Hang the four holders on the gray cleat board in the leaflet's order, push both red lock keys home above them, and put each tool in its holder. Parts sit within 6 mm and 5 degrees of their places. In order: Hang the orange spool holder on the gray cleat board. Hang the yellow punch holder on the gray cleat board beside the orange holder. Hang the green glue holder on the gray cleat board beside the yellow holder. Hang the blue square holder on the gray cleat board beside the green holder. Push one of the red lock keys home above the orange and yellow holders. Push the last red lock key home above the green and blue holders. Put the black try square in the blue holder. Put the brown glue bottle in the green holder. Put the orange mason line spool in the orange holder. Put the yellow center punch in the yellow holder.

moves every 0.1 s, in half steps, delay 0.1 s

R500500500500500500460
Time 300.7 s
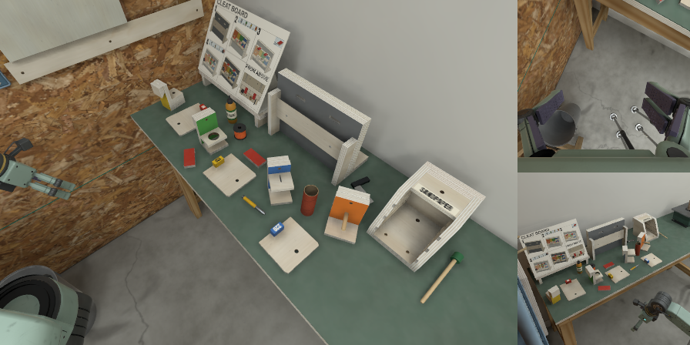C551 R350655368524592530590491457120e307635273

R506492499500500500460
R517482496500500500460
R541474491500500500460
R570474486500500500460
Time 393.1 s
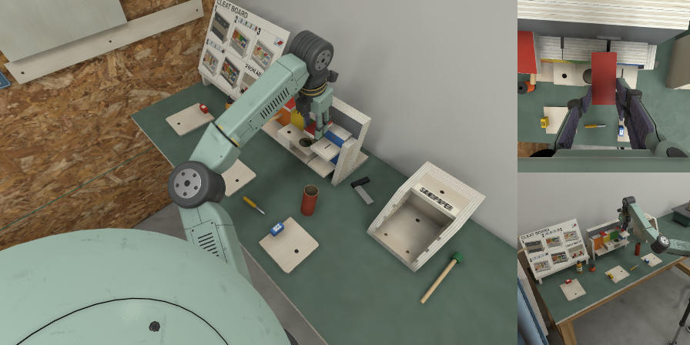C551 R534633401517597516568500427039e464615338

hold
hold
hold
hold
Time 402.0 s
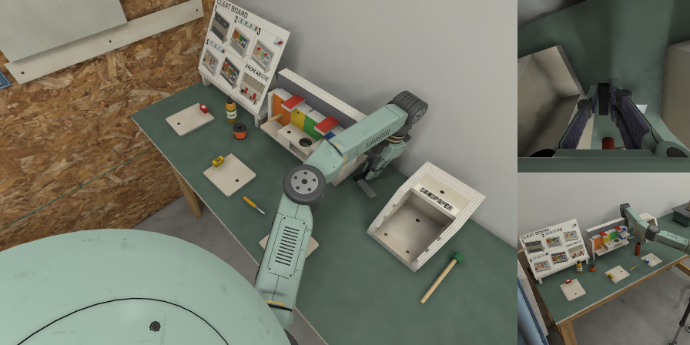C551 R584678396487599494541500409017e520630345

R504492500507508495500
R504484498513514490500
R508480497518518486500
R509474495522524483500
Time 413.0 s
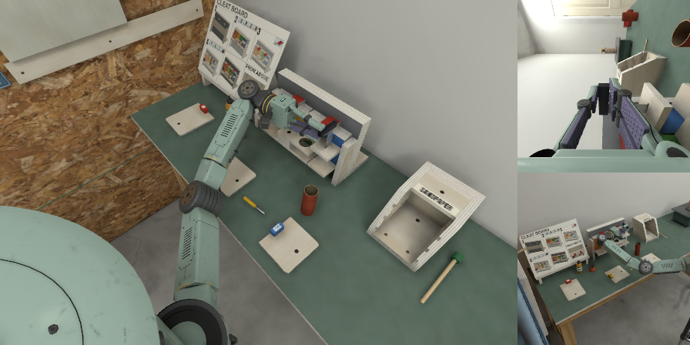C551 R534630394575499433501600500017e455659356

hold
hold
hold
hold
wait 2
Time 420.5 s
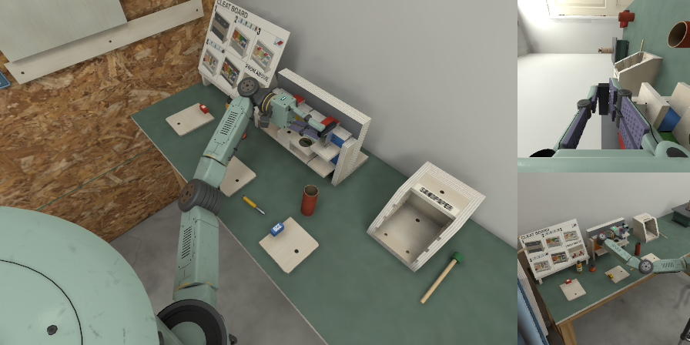C551 R534631394575503434498600502017e455657356

R502512500
R502512500
hold
hold
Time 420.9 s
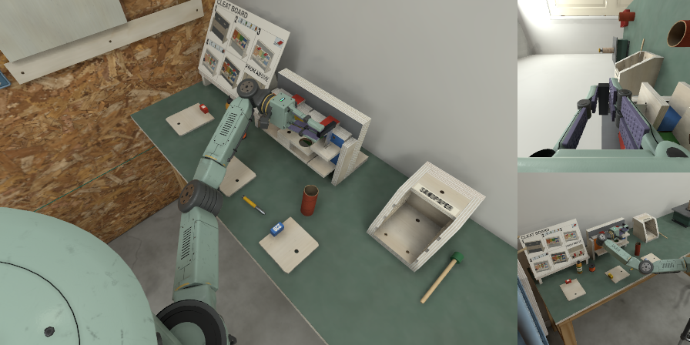C551 R534631394575502434500600502017e454658356

R504502500
R504492500e500482504
R502484500
R500480500
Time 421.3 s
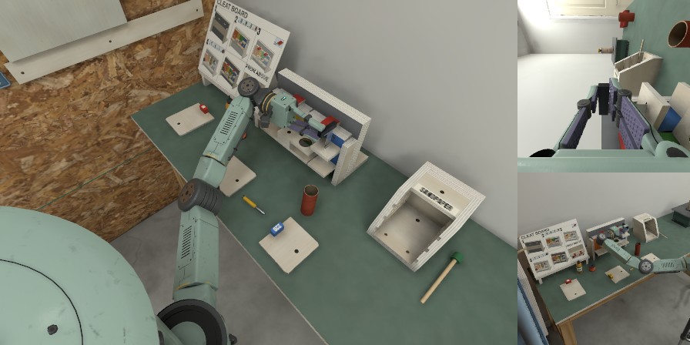C551 R534630394575503433498600502017e454657356

R500484500
R500494500
hold
hold
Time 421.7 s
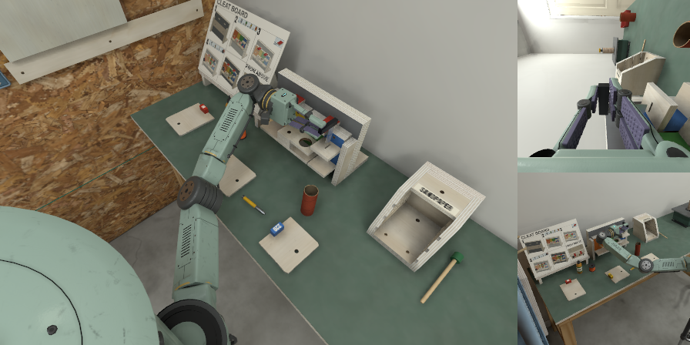C551 R534628394575503434498600502017e454655356

hold
R502502498498500498500
R502506498497500496500
R502510498
R500512500
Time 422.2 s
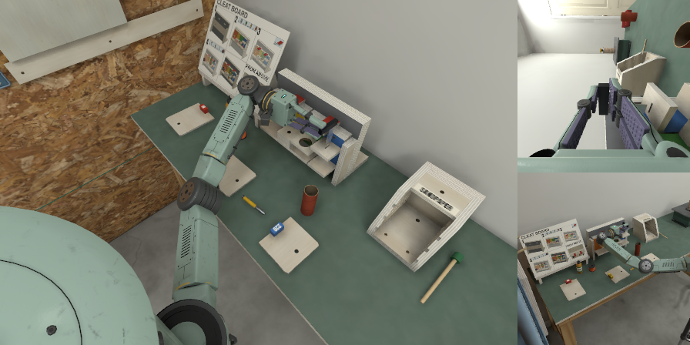C551 R534628394575501434499600501017e454656356

hold
hold
hold
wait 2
R502504498
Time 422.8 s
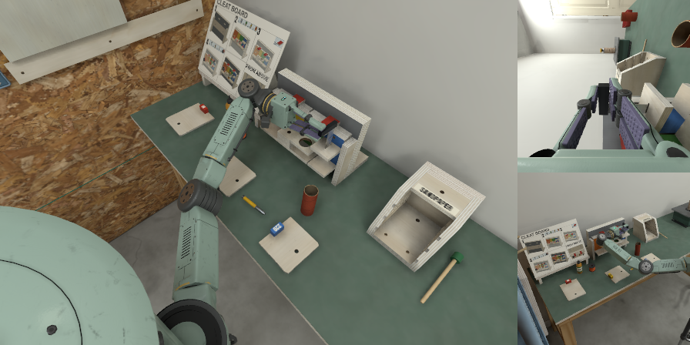C551 R534630394575501434499600500017e454658356

R502506498
R500510500
R500508500
R500506500
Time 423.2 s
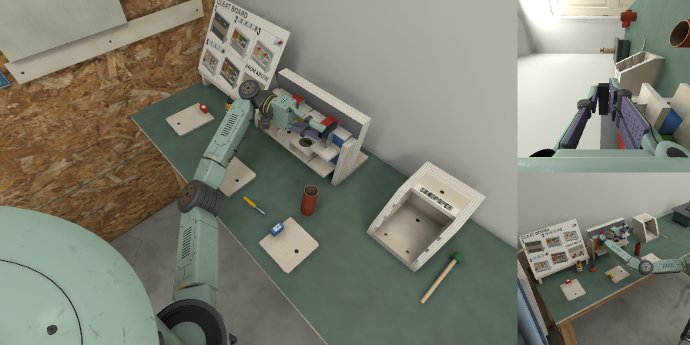C551 R535631394575501434499600500017e454658356

hold
hold
hold
R500510500
R500522500
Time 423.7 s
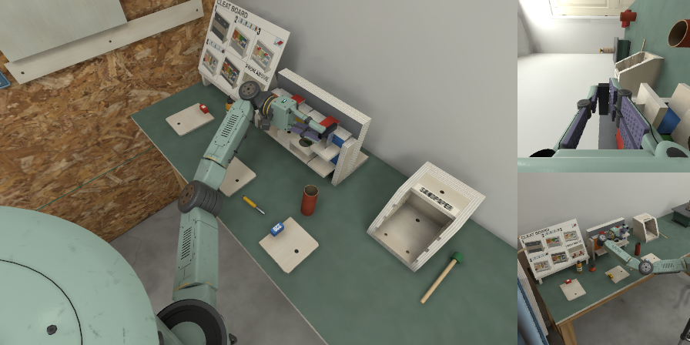C551 R535632394575501434499600500017e454659356

R500530500
R498532500
R498534500
R500534500
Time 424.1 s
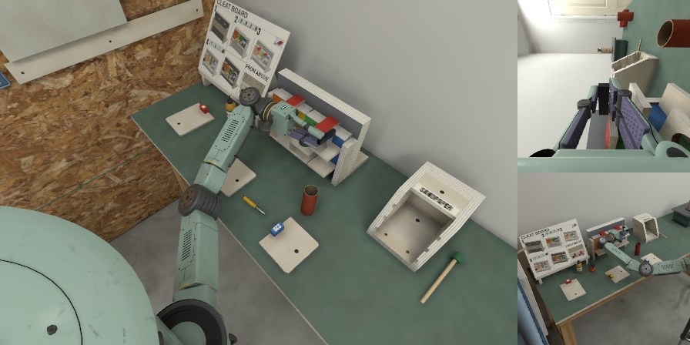C551 R535638394575500434500600500017e453662355

R500532500
R500526500
hold
R500504500
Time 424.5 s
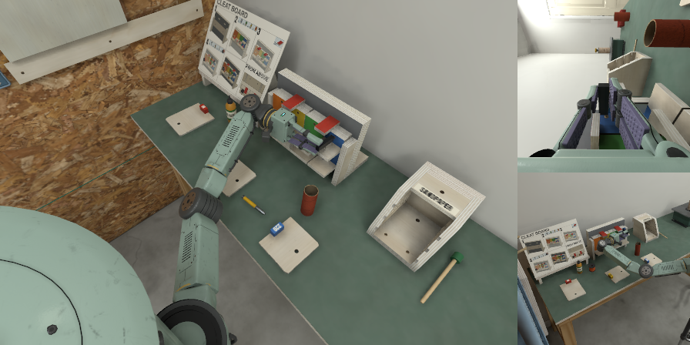C551 R535644394575500434500600500017e453666355

hold
hold
R500500500500500500514
R500500500500500500505
hold
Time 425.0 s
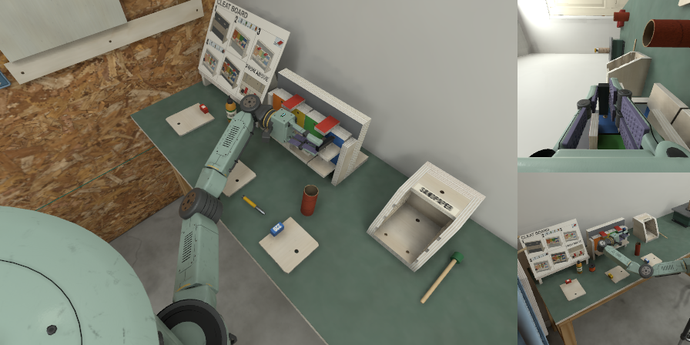C551 R535644394575501434499600500019e453666354

hold
hold
R497504494
R494504487
R490504481
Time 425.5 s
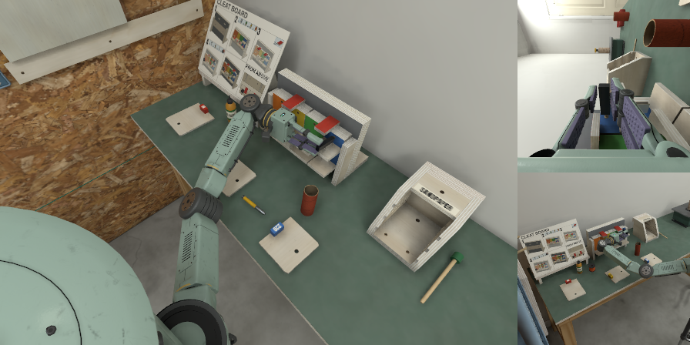C551 R534644394575501434500600501022e453666354

R489504478
R490502481
R490500483
R493504491
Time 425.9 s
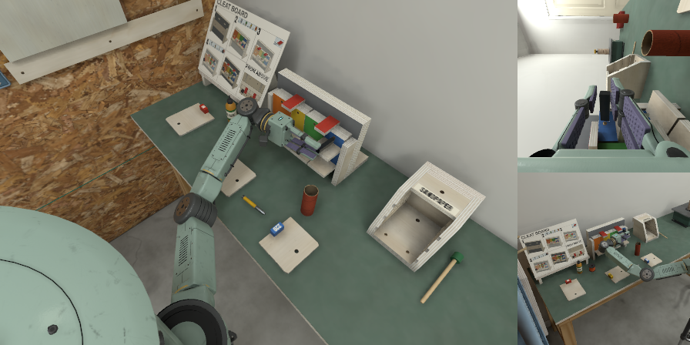C551 R532645390575501434499600500023e448670353

R496510500
R498514502
R498514502
R498514502
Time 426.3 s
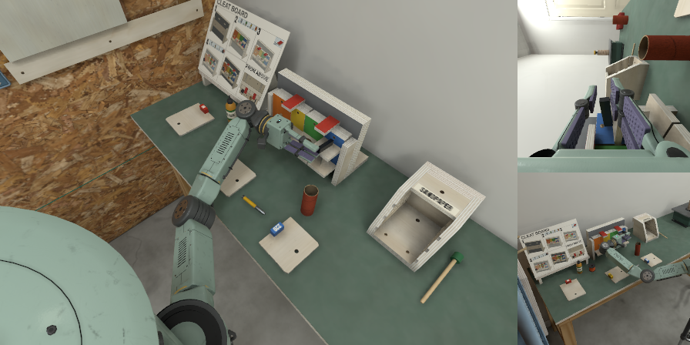C551 R531646389575501434499600500022e447672352

R496512500e494500499
R489508491
R476500483
R462496481
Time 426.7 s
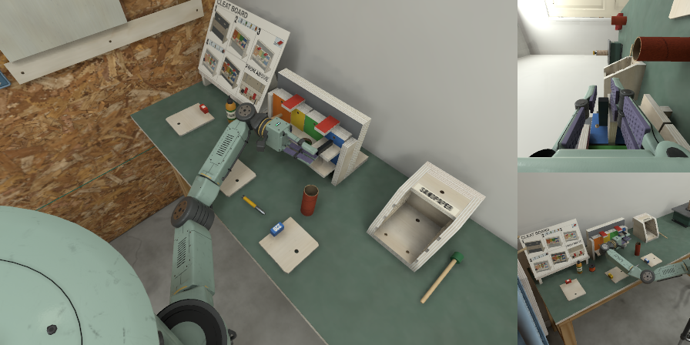C551 R530649389575501433499600500022e446673351

R454490484498500500540
R451488492492494501540
R454486500484486502540
R454488515473476505540
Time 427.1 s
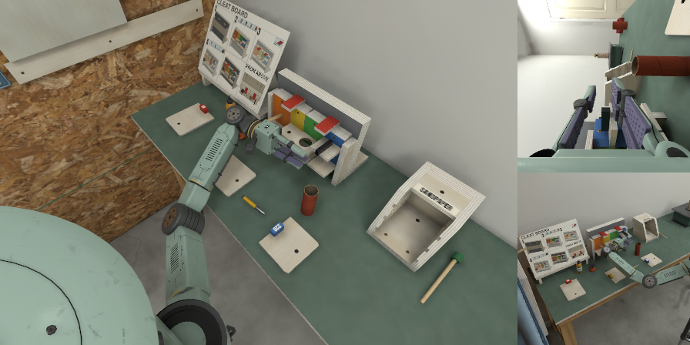C551 R522647385576499435499600498029e438676348

R450490526465468506533e435530458
R443490541459460507500
R435492551455458507500
R428492560453456508500
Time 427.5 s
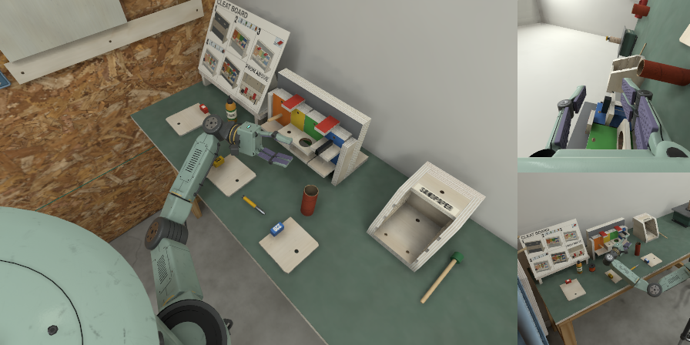C551 R511645390588490454498597475063e426682339

R425496567451454508500
R427496572453456508500e439494452
R424498575453456508500e441482457
R424498577453456508500e442472461
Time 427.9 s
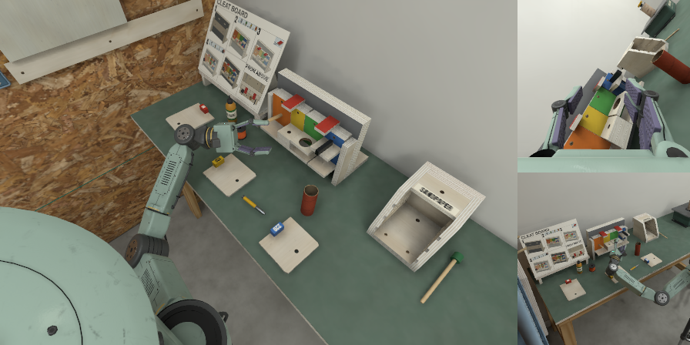C551 R496644404598486489506582444070e413684329

R426500578453456508500
R426502582451454508500
R426504582453454508500
R428506582452454510500
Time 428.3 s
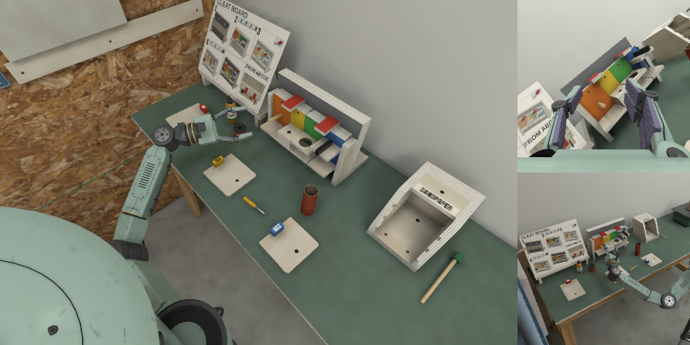C551 R481644420597494524523560423070e402677322

R430506582452454510500e459402487
R436508581452454510500e469392492
R440510579452454510500e484386502
R446512576450454510500
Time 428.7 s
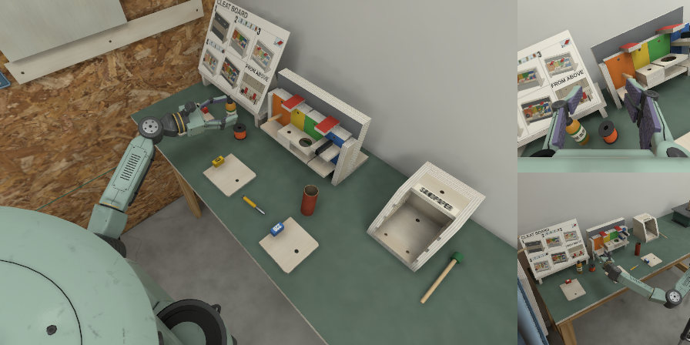C551 R466645437584513552545534418070e395660320

R451512573452454510500
R464514562457458509500
R474514551461462509500
R487512539467470508500
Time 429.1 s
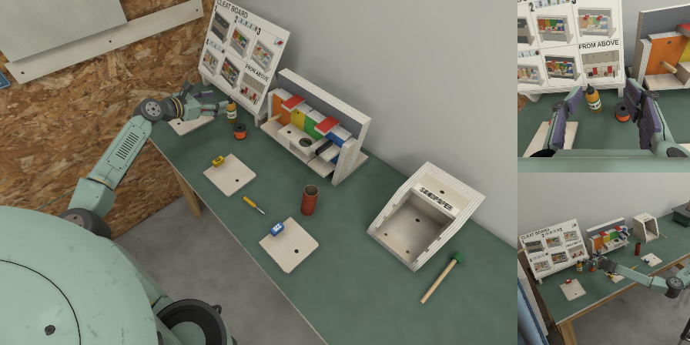C551 R456648452564538567569511428070e397636323

R495510528473474507500
R502508518481482506500
R503506510487488505500
hold
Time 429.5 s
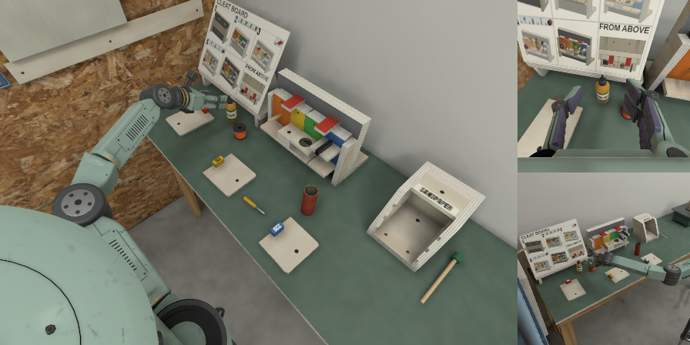C551 R454650458550553568581501441070e404622328

hold
hold
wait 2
R503516504
R507532509
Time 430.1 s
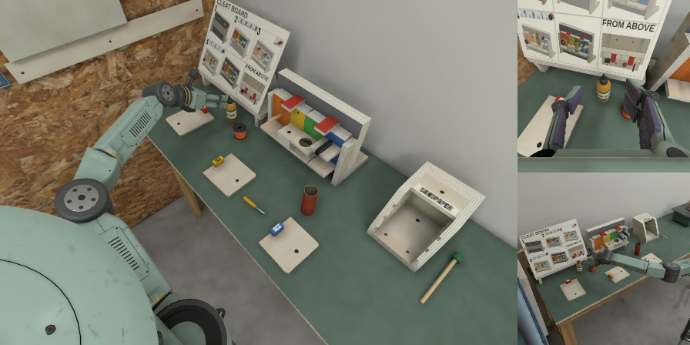C551 R454651459548556568582500443070e406620329

R510556515
R514568520
R519572526500498500500
R524560533
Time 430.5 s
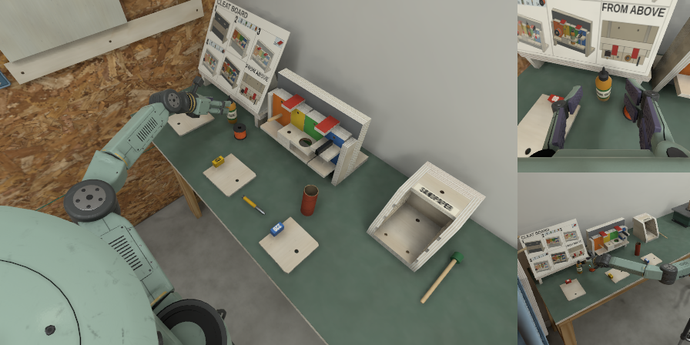C551 R456661462548556568582500443070e407625332

R526546537
R524536535
R521524529
R515516522
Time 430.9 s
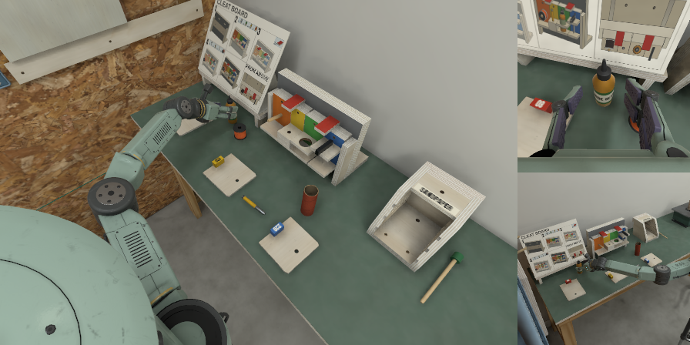C551 R461671469547556568582500443070e413632339

R508510513
hold
hold
R500498500500500500460
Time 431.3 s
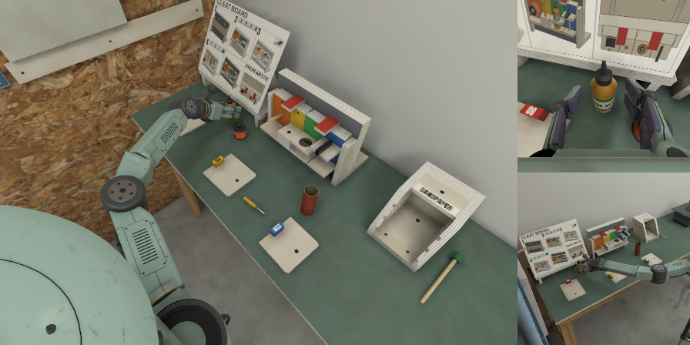C551 R464674472547556568582500443070e416635342

R500498500500500500460
R500500500500500500460
R500500500500500500463
hold
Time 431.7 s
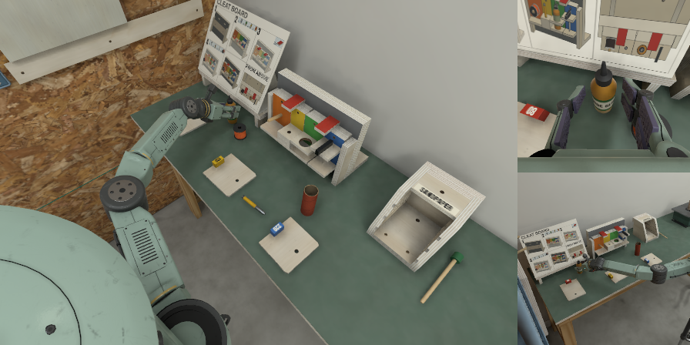C551 R464674472547556568582500443056e416635342

hold
hold
hold
hold
